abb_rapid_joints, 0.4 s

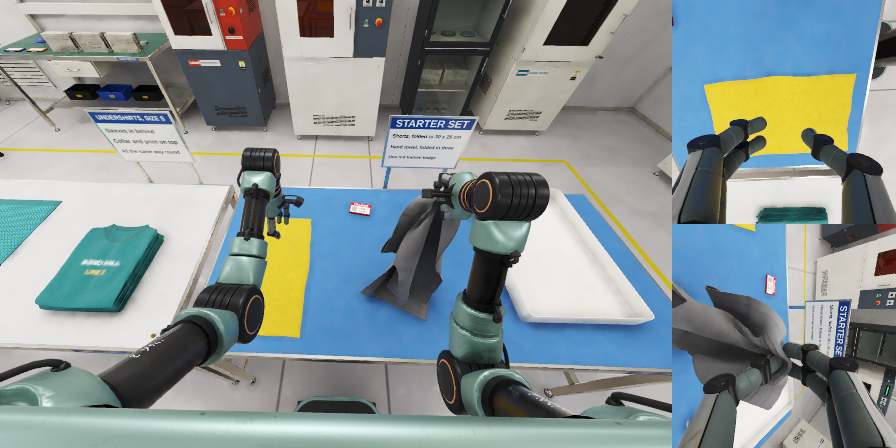R joints 16 -1 131 -1 -103 -1, 553 -236 458, 71 0 -71, 71 0 71, 0, tips 0 -10 143, 12 7 144, -12 6 144. L joints 35 -8 76 -7 -112 -5, 586 176 285, 0 0 -100, -99 12 0, 38, tips 0 28 146, 12 -27 146, -12 -27 146. Torso joints 924. Base. Head 1 51. Camera 131 1 879, 62 1 -78, 2 -100 0
T_ROB_R: MoveAbsJ [16.4,-1.1,131.5,-1.3,-102.5,-0.8], vmax, fine, tool0;
T_ROB_R: g_MoveTo 0.0;
T_ROB_R: Set_thumb [0.0,-10.0,143.3];
T_ROB_R: Set_index [11.5,6.6,143.8];
T_ROB_R: Set_middle [-11.5,6.4,143.8];
T_ROB_L: MoveAbsJ [35.4,-8.4,76.2,-7.5,-111.5,-4.8], vmax, fine, tool0;
T_ROB_L: g_MoveTo 37.6;
T_ROB_L: Set_thumb [0.0,27.8,145.6];
T_ROB_L: Set_index [11.5,-26.7,146.3];
T_ROB_L: Set_middle [-11.5,-27.0,146.3];
Set_torso [923.8];
Set_base [0.0,0.0,0.0];
Set_head [1.1,51.4];

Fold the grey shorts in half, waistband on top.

T_ROB_R: MoveAbsJ [16.0,-0.9,131.4,-1.1,-102.1,-0.6], vmax, fine, tool0;
T_ROB_R: Set_thumb [0.0,5.7,135.1];
T_ROB_R: Set_index [11.5,-3.9,139.0];
T_ROB_R: Set_middle [-11.5,-4.0,138.9];
T_ROB_L: MoveAbsJ [35.3,-8.3,75.8,-7.4,-111.1,-4.8], vmax, fine, tool0;
T_ROB_L: g_MoveTo 37.4;
T_ROB_L: Set_thumb [0.0,28.0,146.1];
T_ROB_L: Set_index [11.5,-26.6,146.4];
T_ROB_L: Set_middle [-11.5,-27.7,146.0];
Set_torso [943.1];
